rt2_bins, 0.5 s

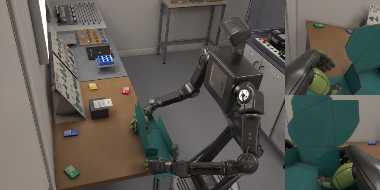R 492 -78 17, 19 84 -51, 87 10 49, 58, tips 32 16 124, 20 89 125, 4 90 125, -12 86 122, -27 88 109. L 508 176 48, -5 -81 -58, -100 5 1, 43, tips 15 -18 124, 21 -76 125, 4 -76 125, -12 -77 122, -27 -79 109. Base. Camera 898 1187 1278, -24 -76 -60, -96 27 4

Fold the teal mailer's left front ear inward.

0 128 128 128 128 128 128 68 128 125 128 129 130 128 128 128 128 128 128 128 128 128 128 128 128 128 128 128 128 139 128 128 128 128 128 128 128 128 128 128 128 128 128 128 128 128 128 128
